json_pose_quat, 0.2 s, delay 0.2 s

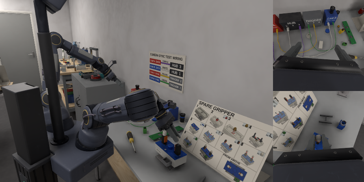R 271 -514 1026, 6 -64 -77, -100 -9 0, 20. L 526 55 1149, 53 -45 -72, -64 -77 0, 110. Base. Camera -445 -787 1497, 78 55 -30, 58 -81 0
{"right": {"position": [0.271, -0.514, 1.026], "rotation": [0.231, 0.694, -0.634, 0.253], "gripper": 0.020}, "left": {"position": [0.526, 0.055, 1.149], "rotation": [0.129, 0.871, -0.318, 0.351], "gripper": 0.110}, "base": [0.000, 0.000, 0.000]}

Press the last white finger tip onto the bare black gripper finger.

{"right": {"position": [0.271, -0.522, 1.021], "rotation": [0.231, 0.693, -0.633, 0.254], "gripper": 0.000}, "left": {"position": [0.527, 0.055, 1.149]}}
